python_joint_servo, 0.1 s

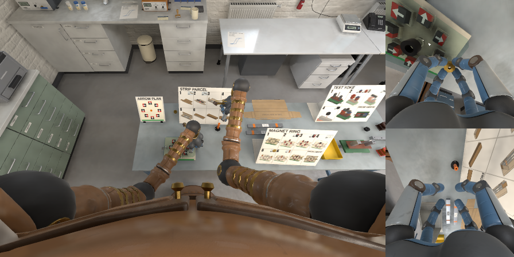R joints -41 18 51 96 -14 -106 32, 626 -238 236, 0 1 -100, 71 -71 0, 46, tips 0 -32 179, 32 0 179, 0 33 179, -32 0 179. L joints -24 3 -7 85 0 -87 -161, 488 -4 68, 0 0 -100, 97 -23 0, 23, tips 0 21 179, 22 0 179, 1 -21 178, -21 0 180. Torso joints 742. Base. Head 0 63. Camera 99 -1 1106, 45 0 -89, 0 -100 0
right.servo_j([-0.722, 0.312, 0.897, 1.670, -0.247, -1.858, 0.563])
right.gripper.move(0.046)
right.move_thumb(0.000, -0.032, 0.179)
right.move_index(0.032, 0.000, 0.179)
right.move_middle(0.000, 0.033, 0.179)
right.move_ring(-0.032, 0.000, 0.179)
left.servo_j([-0.421, 0.045, -0.130, 1.475, 0.004, -1.514, -2.818])
left.gripper.move(0.023)
left.move_thumb(0.000, 0.021, 0.179)
left.move_index(0.022, 0.000, 0.179)
left.move_middle(0.001, -0.021, 0.178)
left.move_ring(-0.021, 0.000, 0.180)
torso.move(0.742)
base.move(0.000, 0.000, 0.000)
head.move(-0.001, 1.100)

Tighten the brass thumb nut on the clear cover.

right.move_middle(0.000, 0.032, 0.178)
left.servo_j([-0.420, 0.045, -0.129, 1.473, 0.004, -1.514, -2.821])
left.gripper.move(0.025)
left.move_thumb(0.000, 0.023, 0.180)
left.move_index(0.024, 0.000, 0.179)
left.move_middle(0.001, -0.023, 0.179)
left.move_ring(-0.022, 0.000, 0.180)
base.move(0.000, 0.000, -0.001)
